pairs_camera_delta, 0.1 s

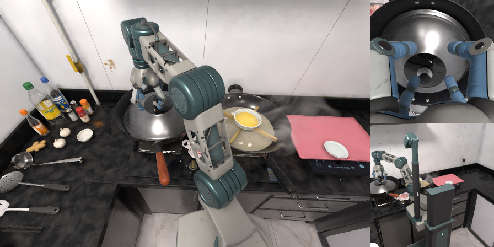R -144 -95 679, 0 66 75, -81 -44 39, 79, tips 0 -49 158, 49 0 158, 0 49 158, -49 0 158. Base. Head 2 49. Camera 757, 0 -66 -75

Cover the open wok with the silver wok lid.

position x=+1 y=-1 z=-1 rotation rx=+0.0 ry=+0.3 rz=+0.4 grip=+1 thumb thumb_x=+0 thumb_y=+0 thumb_z=+0 index index_x=+1 index_y=+0 index_z=+0 middle middle_x=+0 middle_y=+1 middle_z=+0 ring ring_x=+0 ring_y=+0 ring_z=+0 | base forward=+13 left=+0 turn_left=+2.7 | head pan=+0.1 tilt=+0.0
